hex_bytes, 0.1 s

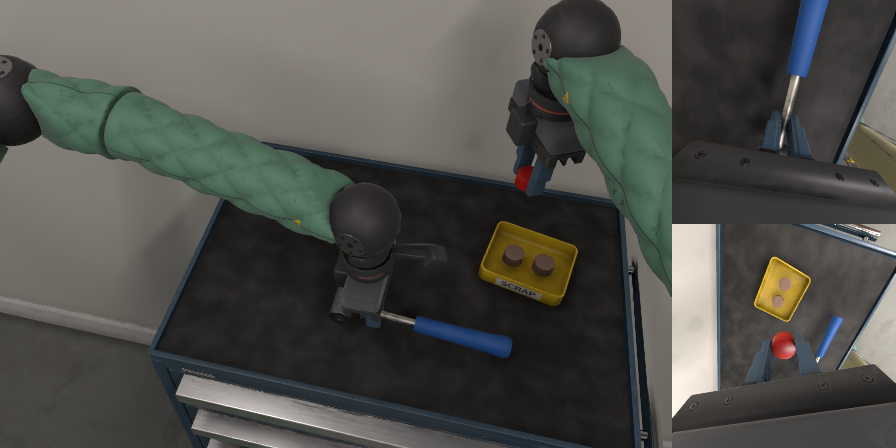R 255 595 573, 0 100 1, 24 1 -97, 29. L 56 777 473, 11 99 -2, -27 1 -96, 10. Camera 817, 0 77 64, 100 0 0

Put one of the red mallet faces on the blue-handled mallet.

7FF7FF800800800800FFF8058027CA80C88B88EFF3
